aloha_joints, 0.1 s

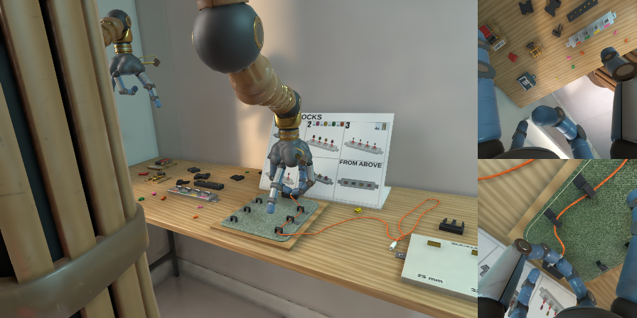R joints 8 1 -7 74 -1 -72 -77, 538 -251 48, 5 -1 -100, 24 97 0, 0, tips 0 -9 163, 140 0 161, 0 11 163, -68 0 183. L joints 8 9 4 106 -1 -115 78, 578 341 344, 0 0 -100, 0 -100 0, 195, tips 0 110 179, 144 0 159, 0 -110 179, 26 0 114. Torso joints 726. Base. Camera -325 -431 419, 89 36 -27, 36 -93 -8
[0.141, 0.163, 0.066, 1.852, -0.011, -2.013, 1.360, 1.00, 0.000, 0.110, 0.179, 0.144, 0.000, 0.159, 0.000, -0.110, 0.179, 0.026, 0.000, 0.114, 0.133, 0.023, -0.123, 1.290, -0.012, -1.259, -1.335, 0.00, 0.000, -0.009, 0.163, 0.140, 0.000, 0.161, 0.000, 0.011, 0.163, -0.068, 0.000, 0.183, 0.726, 0.000, 0.000, 0.000]

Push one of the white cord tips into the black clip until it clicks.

[0.141, 0.163, 0.066, 1.851, -0.011, -2.013, 1.360, 1.00, 0.000, 0.110, 0.179, 0.146, 0.000, 0.158, 0.000, -0.110, 0.179, 0.026, 0.000, 0.114, 0.128, 0.029, -0.126, 1.271, -0.011, -1.245, -1.328, 0.00, 0.000, -0.008, 0.161, 0.140, 0.000, 0.160, 0.000, 0.009, 0.162, -0.068, 0.000, 0.183, 0.726, 0.000, 0.000, 0.000]
